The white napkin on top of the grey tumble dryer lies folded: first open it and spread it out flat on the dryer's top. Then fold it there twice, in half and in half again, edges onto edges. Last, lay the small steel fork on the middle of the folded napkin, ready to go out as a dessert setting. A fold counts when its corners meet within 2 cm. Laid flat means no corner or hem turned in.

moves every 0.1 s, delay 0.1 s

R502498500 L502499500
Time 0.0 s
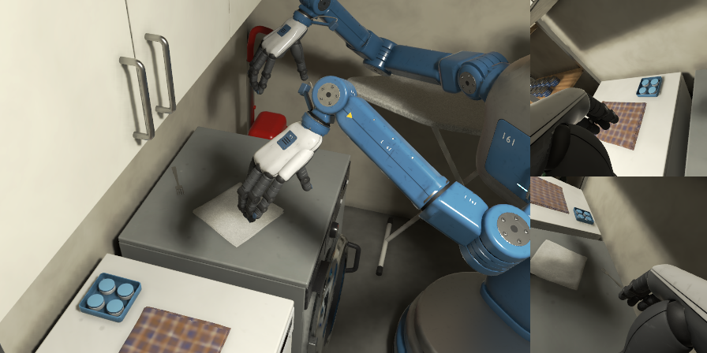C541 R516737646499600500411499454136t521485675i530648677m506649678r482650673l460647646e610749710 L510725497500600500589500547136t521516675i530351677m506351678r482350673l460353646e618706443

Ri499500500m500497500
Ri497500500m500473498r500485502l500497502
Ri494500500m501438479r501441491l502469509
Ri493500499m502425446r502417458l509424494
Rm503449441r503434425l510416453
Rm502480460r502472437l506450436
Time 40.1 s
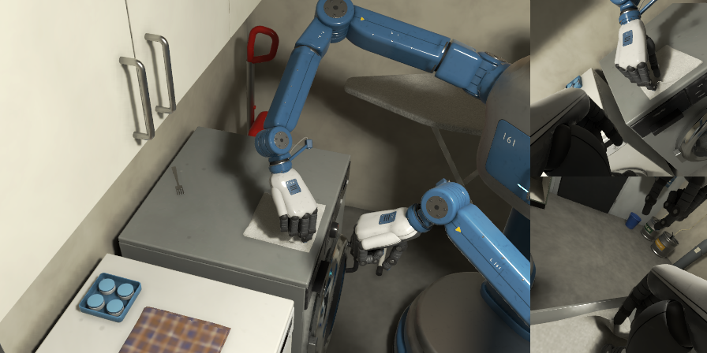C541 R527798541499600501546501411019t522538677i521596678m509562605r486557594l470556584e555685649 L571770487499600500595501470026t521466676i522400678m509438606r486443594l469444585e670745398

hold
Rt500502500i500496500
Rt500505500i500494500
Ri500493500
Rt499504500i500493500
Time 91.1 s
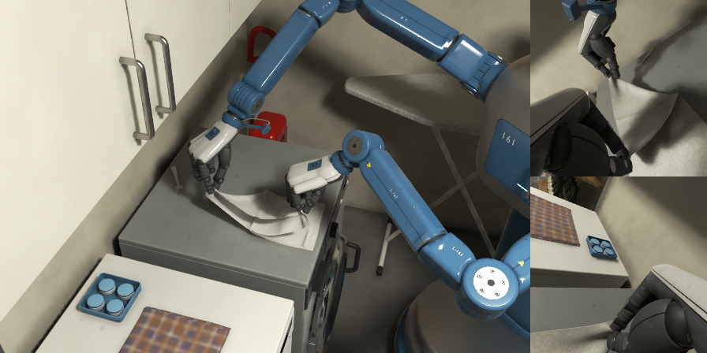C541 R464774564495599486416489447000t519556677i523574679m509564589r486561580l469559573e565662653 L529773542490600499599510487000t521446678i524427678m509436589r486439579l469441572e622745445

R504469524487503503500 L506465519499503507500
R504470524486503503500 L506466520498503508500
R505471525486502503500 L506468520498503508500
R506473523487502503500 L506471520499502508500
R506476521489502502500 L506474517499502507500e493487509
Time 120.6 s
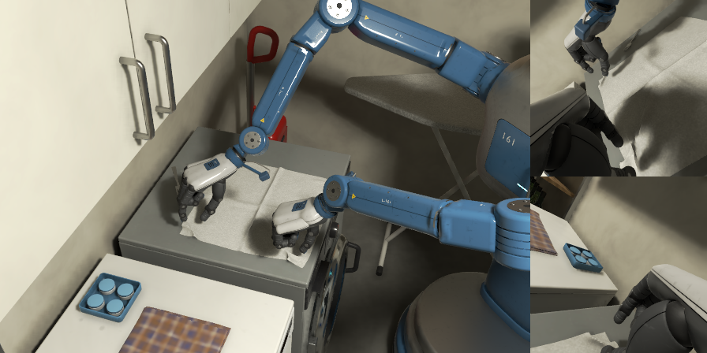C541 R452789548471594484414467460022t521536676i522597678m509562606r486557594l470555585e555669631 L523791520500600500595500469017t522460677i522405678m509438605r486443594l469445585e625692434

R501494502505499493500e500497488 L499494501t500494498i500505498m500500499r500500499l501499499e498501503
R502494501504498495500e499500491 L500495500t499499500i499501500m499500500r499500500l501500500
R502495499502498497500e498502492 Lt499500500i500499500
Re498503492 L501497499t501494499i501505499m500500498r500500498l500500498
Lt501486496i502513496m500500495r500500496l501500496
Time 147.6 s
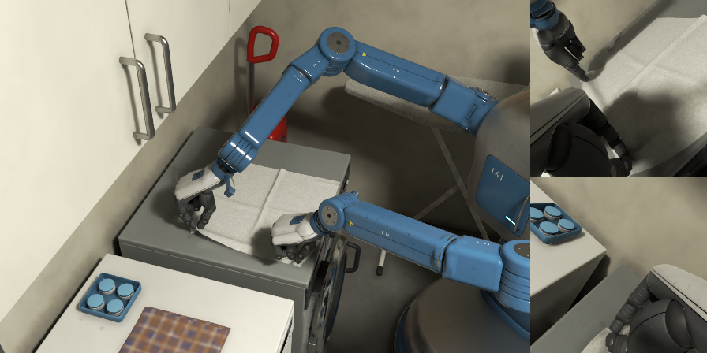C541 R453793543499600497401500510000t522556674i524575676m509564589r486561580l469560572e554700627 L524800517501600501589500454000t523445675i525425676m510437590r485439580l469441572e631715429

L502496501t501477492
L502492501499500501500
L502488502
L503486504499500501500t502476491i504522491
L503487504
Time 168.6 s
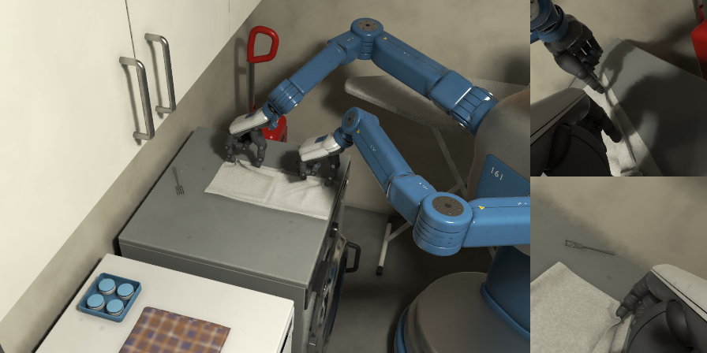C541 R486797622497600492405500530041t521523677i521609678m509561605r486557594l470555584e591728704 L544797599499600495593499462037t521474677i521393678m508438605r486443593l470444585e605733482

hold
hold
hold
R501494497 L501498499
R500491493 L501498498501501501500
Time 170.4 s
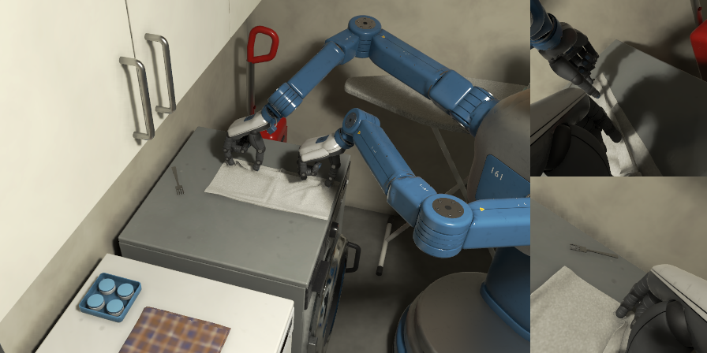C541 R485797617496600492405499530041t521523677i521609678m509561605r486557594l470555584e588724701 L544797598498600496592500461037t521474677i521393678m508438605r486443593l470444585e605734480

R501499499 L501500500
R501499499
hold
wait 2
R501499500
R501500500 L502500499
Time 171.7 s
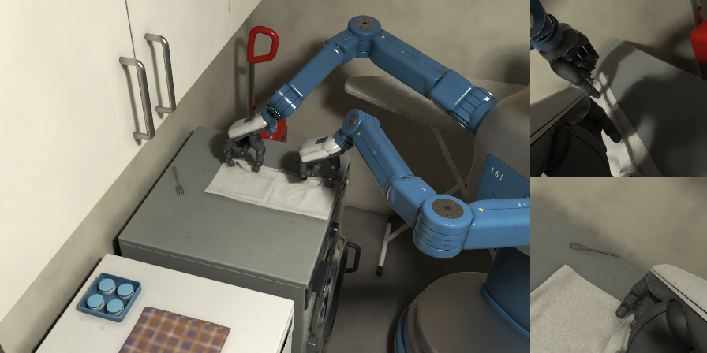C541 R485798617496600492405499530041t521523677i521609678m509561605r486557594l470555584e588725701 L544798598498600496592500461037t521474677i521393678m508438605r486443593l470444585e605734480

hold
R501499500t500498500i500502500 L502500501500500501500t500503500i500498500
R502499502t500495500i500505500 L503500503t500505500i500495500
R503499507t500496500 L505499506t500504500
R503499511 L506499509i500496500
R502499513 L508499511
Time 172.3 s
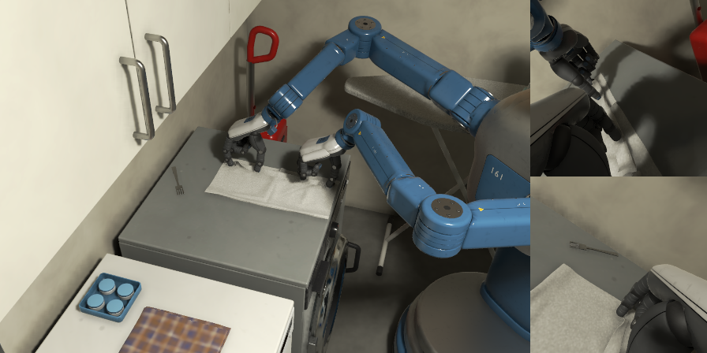C541 R485798618496600492405499530046t521520677i521613678m509561605r486557594l470555584e589726702 L544799599498600496592501461042t521477677i521389678m508438605r486443593l470444585e605734481

R502499513 L508499511i500499500
R502498508 L506499506
Li500501500
L501499499i500502500
hold
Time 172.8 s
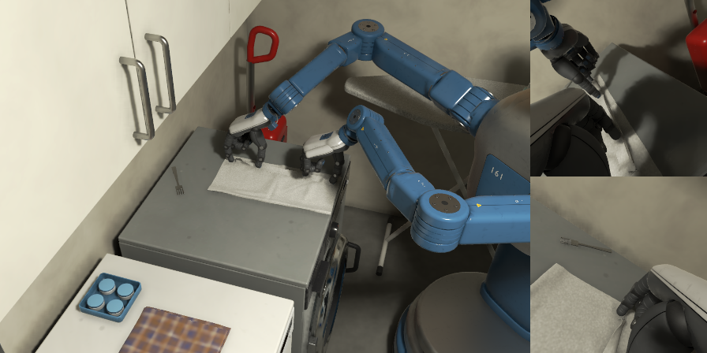C541 R485799624496600492405499530048t521519677i521614678m509561605r486557594l470555584e592729705 L547799604497600496592501461045t521478677i521387678m508438605r486443593l470444585e605734484

hold
hold
Li500501500
R501498500
hold
R501498500
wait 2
R502490499501500498500 L502486499i500501500
R502483498501500495500 L502473497i501501500
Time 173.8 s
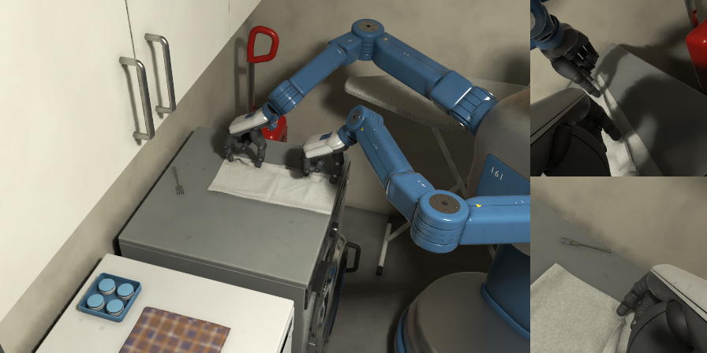C541 R485798624496600492405499530048t521519677i521614678m509561605r486557594l470555584e592729705 L547799604498600496592501461044t521478677i521389678m508438605r486443593l470444585e605734484

R503479495501500493500 L504465485500499500500e503482490
R505481492501500491500 L506464471500497499500e506480477
R508485487501499491500 L508466456502496499500i499500500e512470461
R511492485501499491500 L510470446502496499500e517468452
R512500486501500491500 L511473441502495498500e519479449
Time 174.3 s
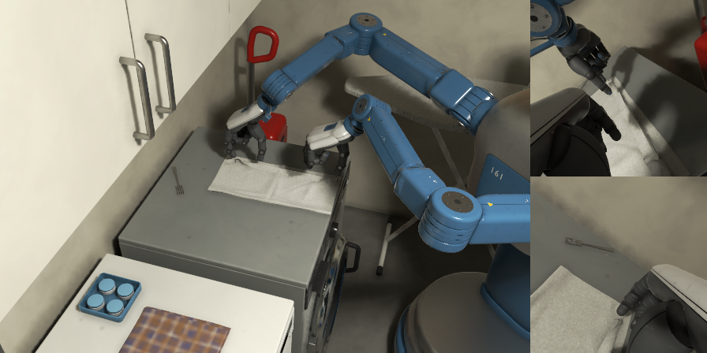C541 R488791621509599493405511530048t521519677i521614678m509561605r486557594l470555584e588721700 L549783593498600497594501465044t521478677i522389678m508438605r486443593l470444585e608723474

R510507490501500493500 L513477442502495498500e520491449
R506511496500500496500 L514484441501493498500e521495452
R504512500 L515489439500491498500e523496454
R502507501 L517493439499490498500e525497455
L518496438499490498500e526503457
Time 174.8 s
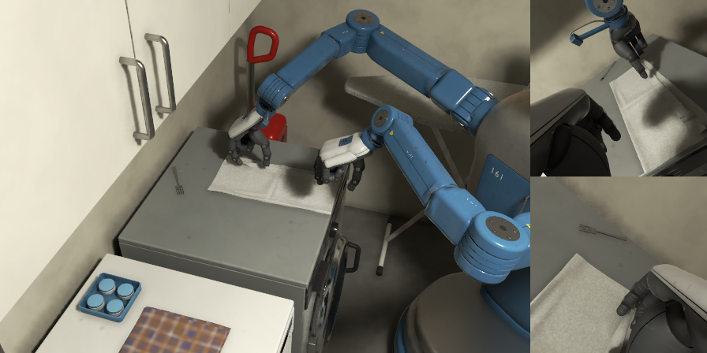C541 R492794617520598494407521530048t521519677i521614678m509561605r486557594l470555584e584718696 L555773564498600501597502474044t521478677i521389678m508438605r486443593l470444585e620716445

L518497438499490499500e527509458
L518498438499489499500
L518498438499489498500
L517498439499489498500
L517497441499490498500e535501467
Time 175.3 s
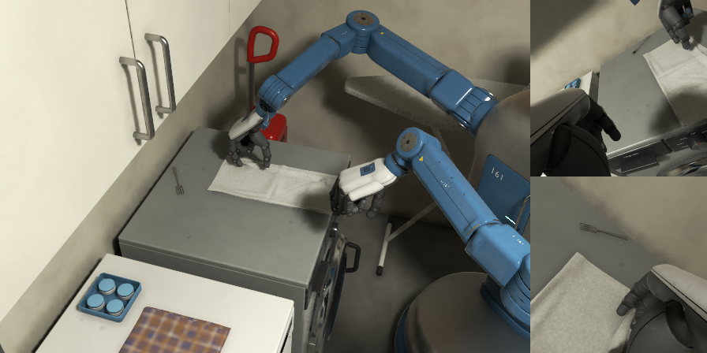C541 R492795617520598494407521530048t521519677i521614678m509561605r486557594l470555584e585718696 L565771528498600501600502496044t521478677i521389678m508438605r486443593l470444585e637719420

L516498446499491498500e534499471
L514498453499492499500
L511498463499493499500
L506499479
L503500493
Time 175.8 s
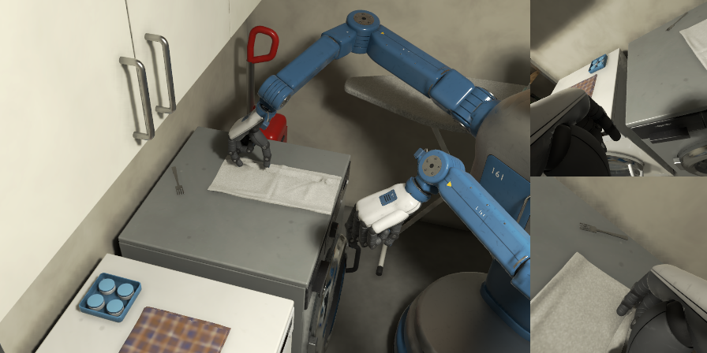C541 R492795617520598494407521530048t521519677i521614678m509561605r486557594l470555584e585718696 L572770502499600501599501512044t521478677i521389678m508438605r486443593l470444585e655720404

hold
L501499500
hold
hold
R502497499 L502499499
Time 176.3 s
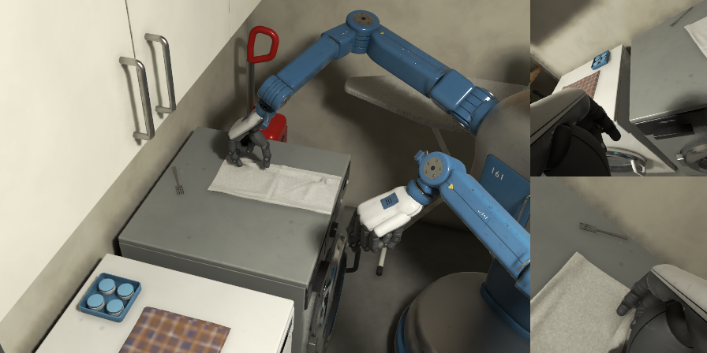C541 R492795617520598494407521530048t521519677i521614678m509561605r486557594l470555584e585718696 L572770500500600500599500513044t521478677i521389678m508438605r486443593l470444585e656720404

hold
R501498499 L501499499
hold
hold
hold
R503499505500499500500
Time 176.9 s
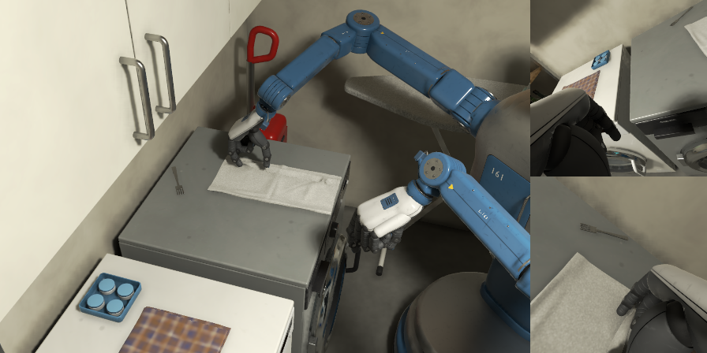C541 R492795616520598494407521530048t521519677i521614678m509561605r486557594l470555584e584718696 L572770500500600500599500513044t521478677i521389678m508438605r486443593l470444585e656720404

R504500509
R504500512
R505499512
R507499511
R508499510
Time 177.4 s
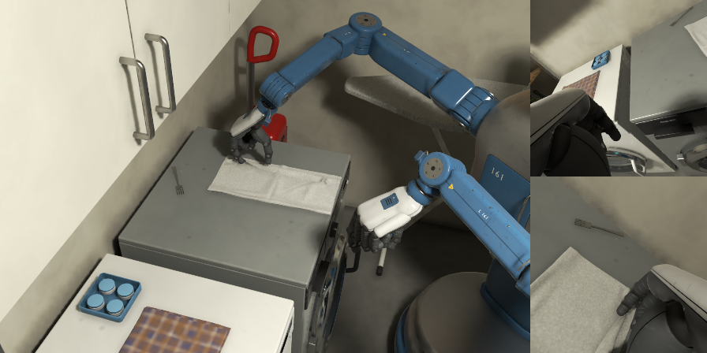C541 R494796622520598494407521529048t521519677i521614678m509561605r486557594l470555584e587721699 L572770500500600500599500513044t521478677i521389678m508438605r486443593l470444585e656720403

R509498507
R511498505
R508498502
hold
hold
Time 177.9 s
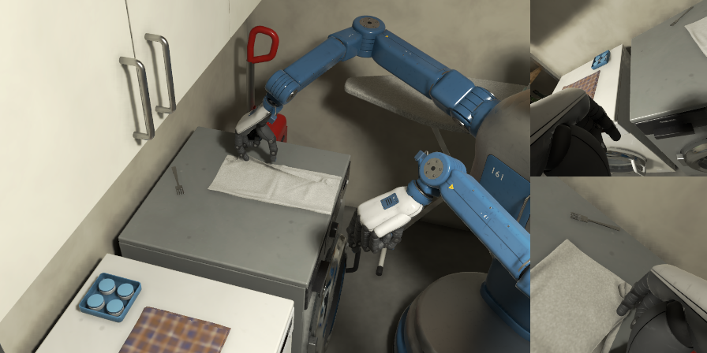C541 R497796625519598494407520529048t521519677i521614678m509561605r486557594l470555584e591726704 L572770500500600500599500513044t521478677i521389678m508438605r486443593l470444585e657720403

hold
hold
hold
R502499501
hold
hold
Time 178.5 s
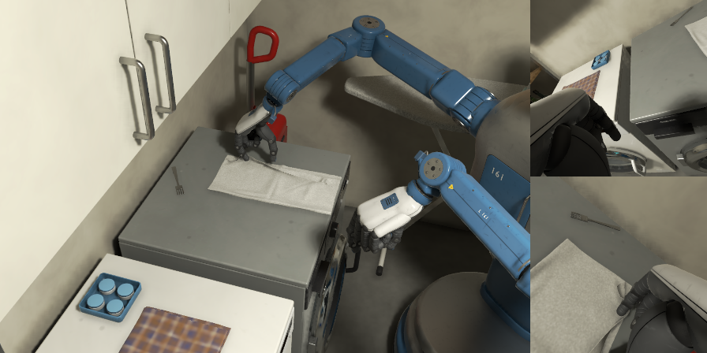C541 R497796625520598494407521529048t521519677i521614678m509561605r486557594l470555584e591726703 L572770500500600500599500513044t521478677i521389678m508438605r486443593l470444585e656720403

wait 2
R501498503
R500497507
R500497509
R500498508
R501499505
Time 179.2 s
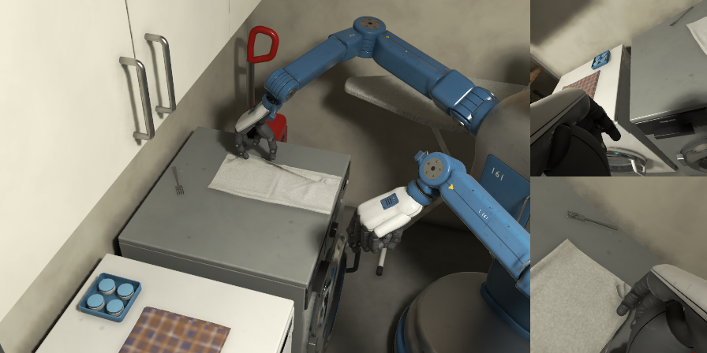C541 R497795627520598494407521529048t521519677i521614678m509561605r486557594l470555584e592727705 L572770500500600500599500513044t521478677i521389678m508438605r486443593l470444585e656720403

hold
hold
hold
R508497495500501500500
R515496491500502499500
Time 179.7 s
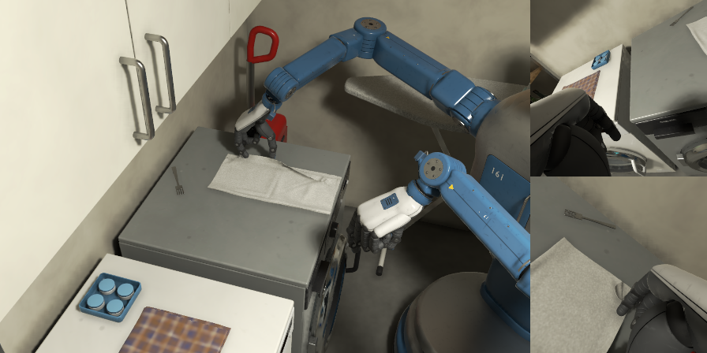C541 R497795628520598494407521530048t521519677i521614678m509561605r486557594l470555584e593728705 L572770499500600500599500513044t521478677i521389678m508438605r486443593l470444585e656720403

R521495487500502499500
R525495484500502499500
R528497484501503498500
R530498485501504498500
R531498486501504498500e498500499
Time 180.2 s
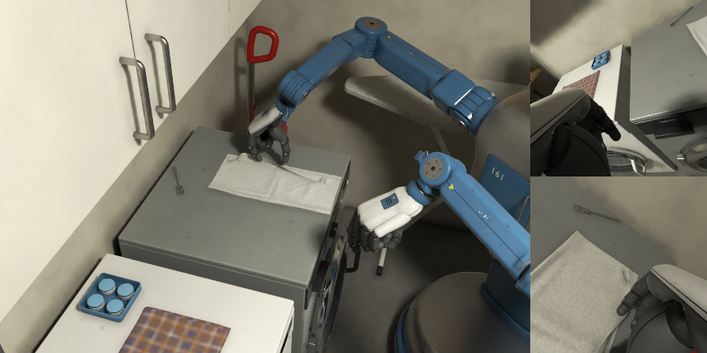C541 R509794621521598493409522535048t521519677i521614678m509561605r486557594l470555584e594728706 L572770500500600500599500513044t521478677i521389678m508438605r486443593l470444585e656720403

R531498487501504497500
R531499488501504497500
R531498488500504497500
R532498488501504497500
R532499488501505497500
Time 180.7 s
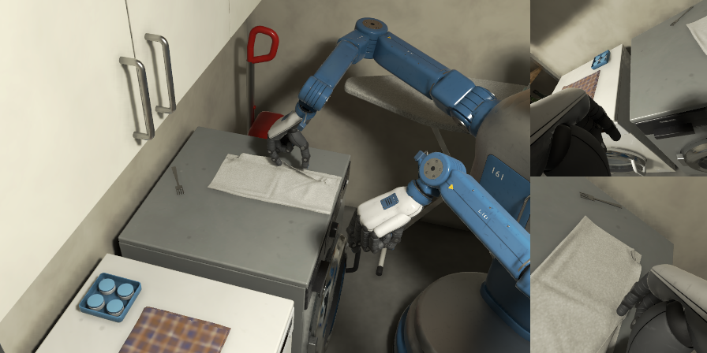C541 R526794614523597492413524542048t521519677i521614678m509561605r486557594l470555584e594729706 L572770500500600500599500513044t521478677i521389678m508438605r486443593l470444585e656720404

R532500489501506497500
R531500490502506496500
R530500490502506496500
R529500492501506497500
R525499494501505497500
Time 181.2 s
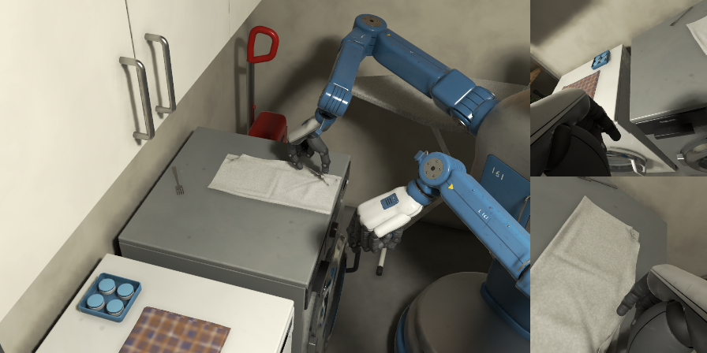C541 R540794609525596492418526552048t521519677i521614678m509561605r486557594l470555584e592725704 L572770500500600500599500513044t521478677i521389678m508438605r486443593l470444585e656720404

R519499497501504497500
R510499498501502497500
R504499499
hold
hold
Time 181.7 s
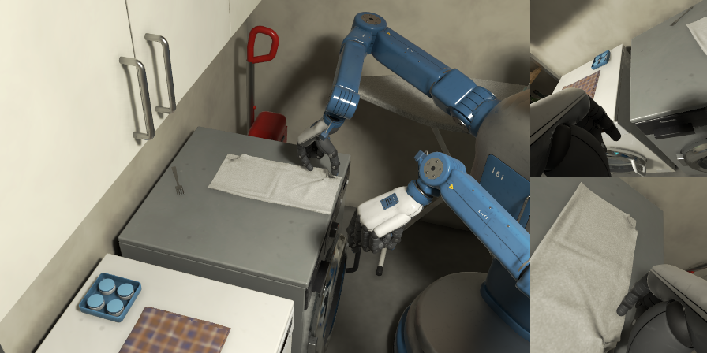C541 R548794607528596491423528557048t521519677i521614678m509561605r486557594l470555584e591722703 L572770500500600500599500513044t521478677i521389678m508438605r486443593l470444585e656720404

hold
hold
hold
hold
hold
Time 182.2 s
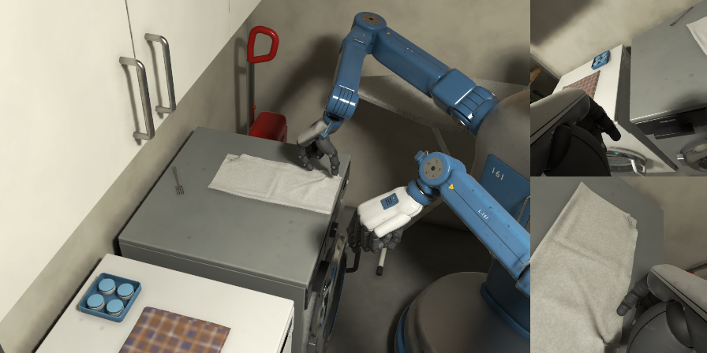C541 R548794607528596491423528557048t521519677i521614678m509561605r486557594l470555584e591722703 L572770500500600500599500513044t521478677i521389678m508438605r486443593l470444585e656720404

hold
hold
R503498499503498502500t500504500i500498500
R505498499507495503500t500507500i500495500
R505499499509494504500t500510500i500492500e489486488
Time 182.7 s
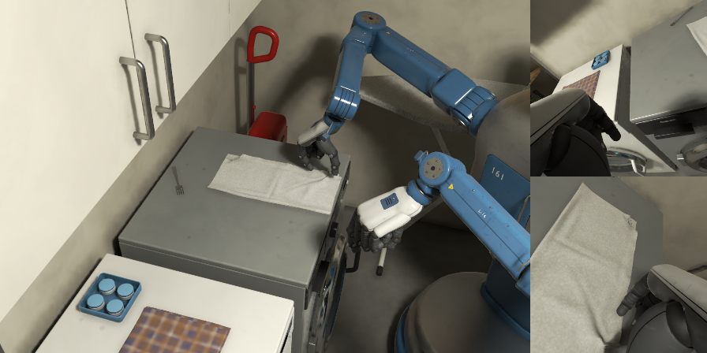C541 R549794607527596495421525556045t521521677i521613678m509561605r486557594l470555584e591721702 L572770500500600500599500513044t521478677i521389678m508438605r486443593l470444585e656720404

R504499499508494503500t500511500i500490500
R505499499508494503500t500510500i500489500
R505499500509494503500t500508500i500493500
R505499499509494503500t500503500i500494500
R505499499509494502500t500499500i500497500
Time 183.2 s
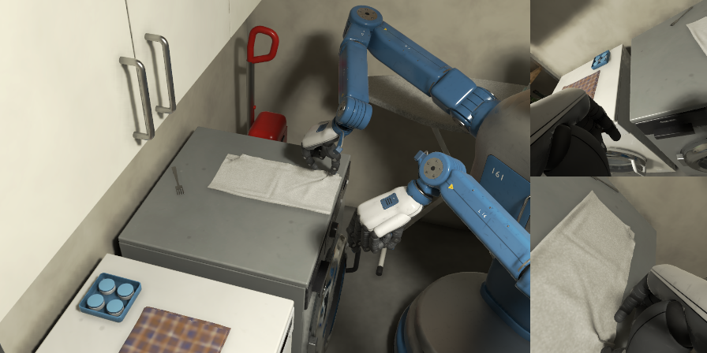C541 R550794608521597511415513550024t521535677i522600678m509561605r486557594l470555584e586714696 L572770500500600500599500513044t521478677i521389678m508438605r486443593l470444585e656720404

R504500499509494502500t500505499i500492499m500500499r500500499l500500499e489478480
R504501499508495502500t500501500i499497500m500501500r499500500l500500501e491472477
R505501499508495502500t500503499i500496499l500501500e492467475
R505502499508495501500t500499500i500501500m500500501r500500501l500500501e491468472
R504506499506496501500e491480478
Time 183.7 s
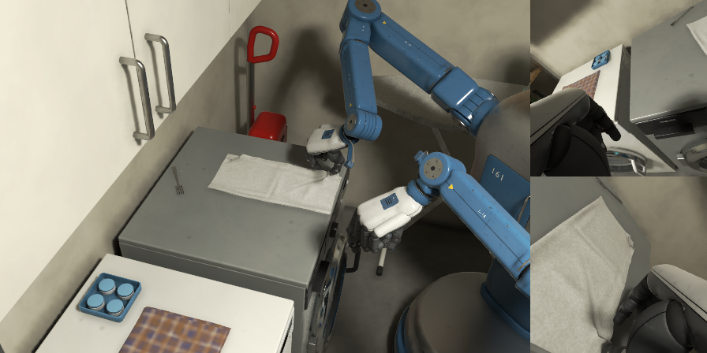C541 R552795609515594531409501541018t521539676i522593678m509562605r485557594l469556585e581701685 L572770500500600500599500513044t521478677i521389678m508438605r486443593l470444585e656720404

R502508500
R501505501l501500500
R501500500500500500500
hold
hold
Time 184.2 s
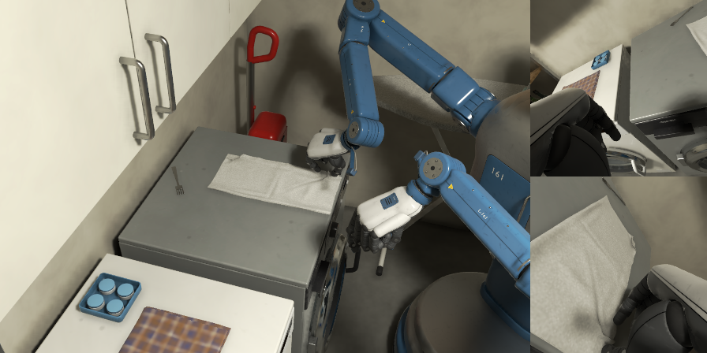C541 R552798609514593535408499539019t521538676i522594678m509562606r486557594l470555585e579696680 L572770500500600500599500513044t521478677i521389678m508438605r486443593l470444585e656720404

hold
hold
R501500500
hold
hold
hold
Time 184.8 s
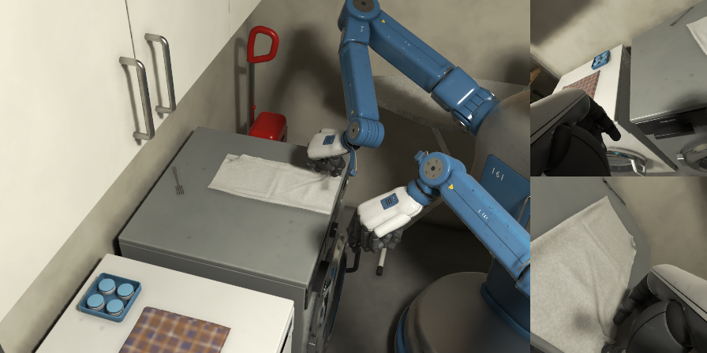C541 R552798609514593535408499539019t521538676i522594678m509562606r486557594l470555585e578696679 L572770500500600500599500513044t521478677i521389678m508438605r486443593l470444585e656720404

R501499499500500501500
R502500500501499502500
R502500500501499503500
R502500500
R502500500
hold
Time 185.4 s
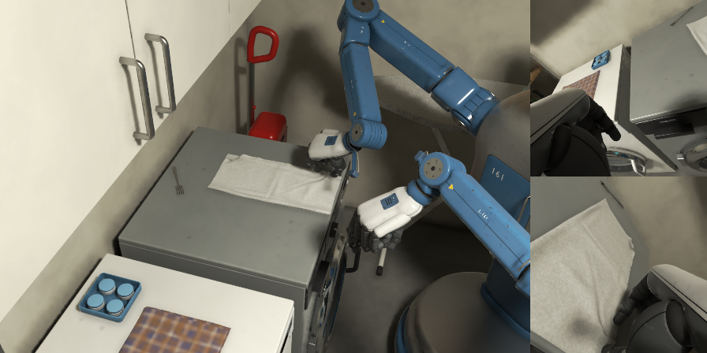C541 R552799609511593536408496538019t521538676i522594678m509562606r486557594l470555585e578695678 L572770500500600500599500513044t521478677i521389678m508438605r486443593l470444585e656720404

R501500501
hold
Rt500500501
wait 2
R501501500500500499500
R501500501499501497500t500499500
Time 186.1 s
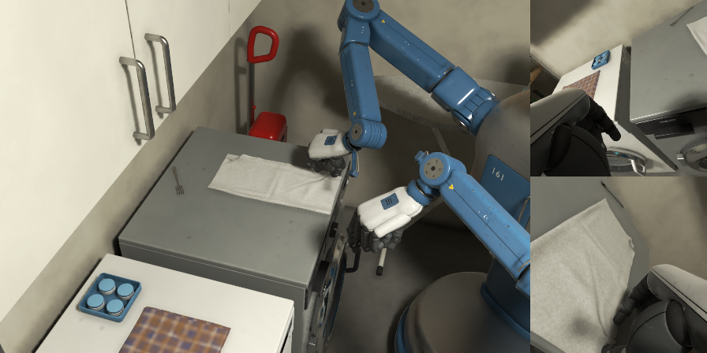C541 R552799609511593536408497538018t521538677i522594678m509562606r486557594l470555585e578696679 L572770499500600500599500513044t521478677i521389678m508438605r486443593l470444585e656720404

R501500501499501497500
hold
Rt501499500
Ri499501500
hold
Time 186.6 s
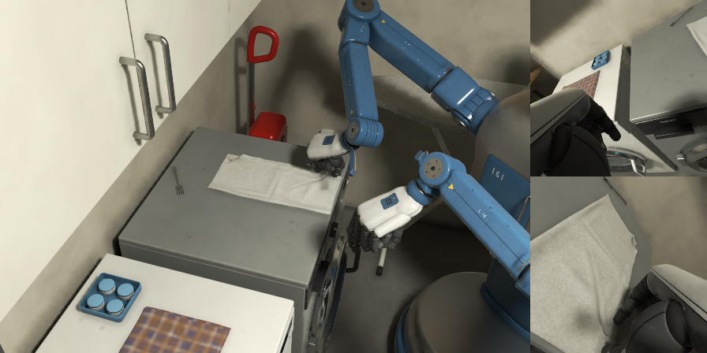C541 R552799609515593534408500539019t521538677i522594678m509562606r486557594l470555585e579696680 L572770500500600500599500513044t521478677i521389678m508438605r486443593l470444585e656720404

Ri499501500
hold
Rt501500500
hold
R501500500
R501500500499501499500
R501500501499501498500
hold
Ri501500500
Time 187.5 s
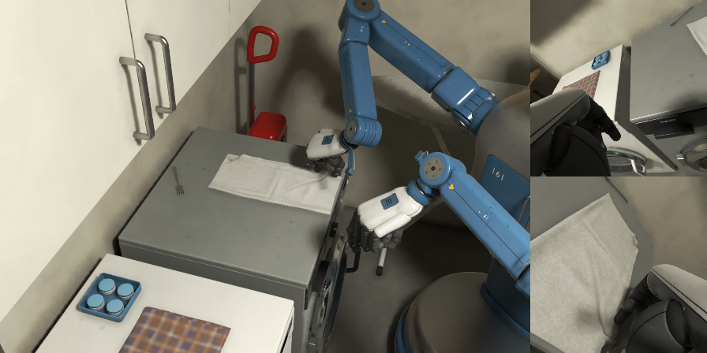C541 R552799609516593533408502540019t522538677i521595678m509562606r486557594l470555585e579697681 L572770500500600500599500513044t521478677i521389678m508438605r486443593l470444585e656720404

Rt499500500
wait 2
R502500499t500496500i500505500
R503500499500500500500t500495500i499507500
R504500498i499508500
R504500498
R504500499500500500500i500505501
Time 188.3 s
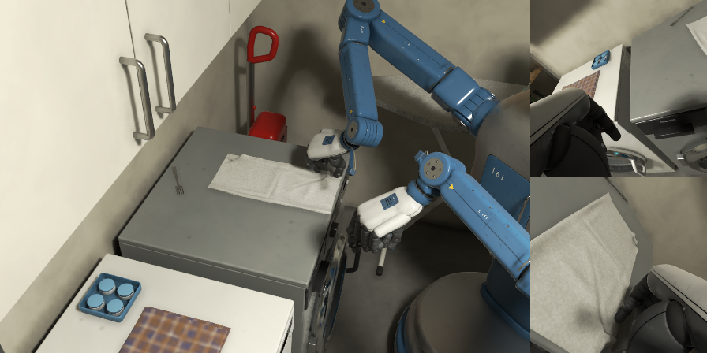C541 R553799609516593534408501540026t521533677i521599677m509562606r486557594l470555585e579696680 L572770500500600500599500513044t521478677i521389678m508438605r486443593l470444585e656720404

hold
hold
R501500500500500500500
hold
Ri500501501
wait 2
Ri500501500
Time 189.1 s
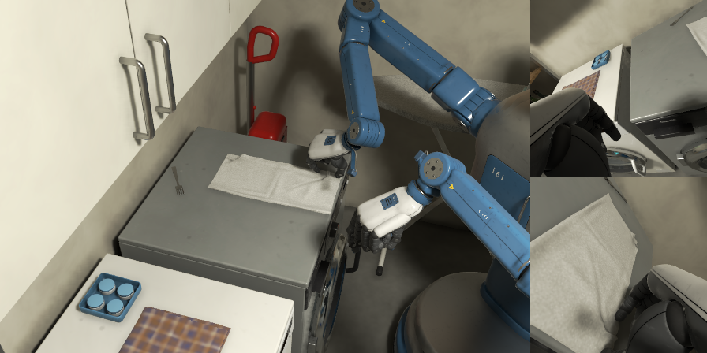C541 R553799609515593534408501540028t521533677i521602678m509561605r486557594l470555585e578696679 L572770500500600500599500513044t521478677i521389678m508438605r486443593l470444585e656720404

hold
R502501501500500500500
R502502501
R502502500500500500500i500501500
hold
Ri500500499
Rt501499500i500499500
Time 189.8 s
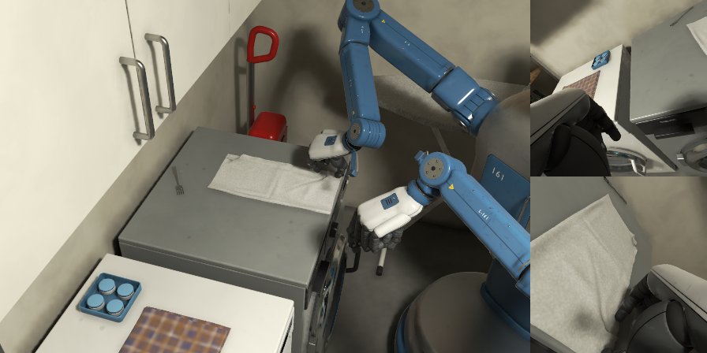C541 R553799609515593534408500540027t521533677i521602678m509561605r486557594l470555585e578696679 L572770499500600500599500513044t521478677i521389678m508438605r486443593l470444585e656720404

hold
Rt501503500i500498500r500500499l500500499
Rt501507499i501494499m500500496r500500496l500501497
Rm500499495l501500496
R502501501500500500500t501504499i501496499m500499497l501500498
R503501500t501497500i500502500m500500501r500500501l501500501
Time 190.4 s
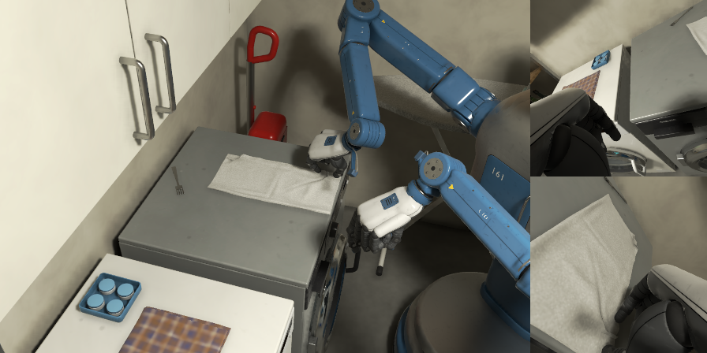C541 R553799609515593534408500540021t521538676i522598677m509561601r486557590l470556582e578696679 L572770500500600500599500513044t521478677i521389678m508438605r486443593l470444585e656720404

R504501499t501491501i500507501m500500503r500500503l500500503
R504501499t500489501i499508501m500500503
R503501499500500500500t501490501i500508501m499501503r500500502
R502501500t501492501i500507501
Rt502493501
